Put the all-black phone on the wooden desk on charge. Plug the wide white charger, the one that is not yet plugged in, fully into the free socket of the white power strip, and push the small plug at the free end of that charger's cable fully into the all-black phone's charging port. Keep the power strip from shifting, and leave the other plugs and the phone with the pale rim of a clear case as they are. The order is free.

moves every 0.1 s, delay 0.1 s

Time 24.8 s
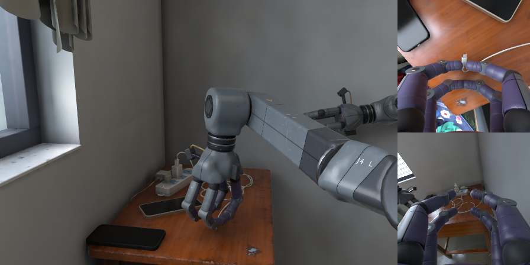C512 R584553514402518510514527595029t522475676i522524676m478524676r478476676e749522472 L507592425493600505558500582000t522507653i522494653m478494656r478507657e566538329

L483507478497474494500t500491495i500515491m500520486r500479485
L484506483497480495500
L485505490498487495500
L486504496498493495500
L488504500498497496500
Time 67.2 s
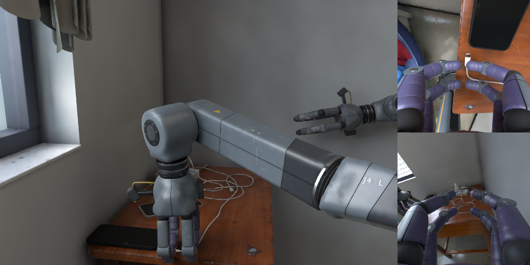C512 R584553514402518510514527595029t522475676i522524676m478524676r478476676e749522472 L494597406509599509509490599009t522514656i522486656m478486656r478514656e572542332

L500500500t500501501m500499500
hold
Lt500501501
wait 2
L500500500501502500500
L500499500502503500500
L500500503502502500500
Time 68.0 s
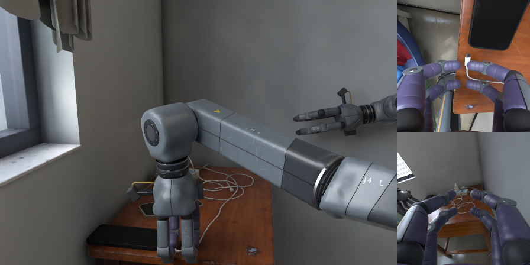C512 R584553514402518510514527595029t522475676i522524676m478524676r478476676e749522472 L494597406509599510511489599011t522515656i522485656m478485656r478515656e572542332

L501501507502500499500
L501502505t500500499
L500504501
hold
L500501500
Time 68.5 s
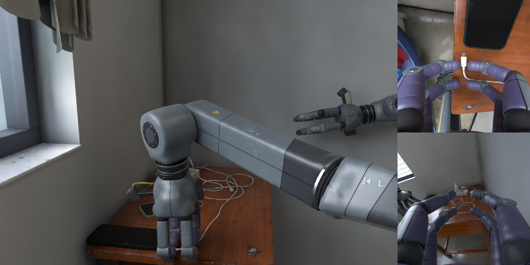C512 R584553514402518510514527595029t522475676i522524676m478524676r478476676e749522472 L494598408510599512511487598010t522515656i522486655m478485656r478515656e572542333

hold
hold
hold
Lt500498501i500502501m500503500r500497500
Lt500495501i500504501m500505500r500495500
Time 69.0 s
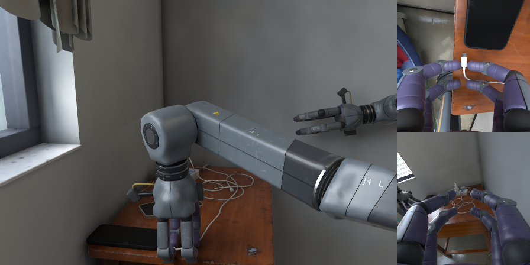C512 R584553514402518510514527595029t522475676i522524676m478524676r478476676e749522472 L494598408510599512511487598010t522515656i522486656m478486656r478514656e572542333

Lt500495500i500505500m500505500r500495500
Lt500501500i500499500m500505500r500495500
Lt500502499i500499500m500505500r500495500
Lt500498498i500504498m500502498r500498498
Lt500495498i500506498m500503497r500497497
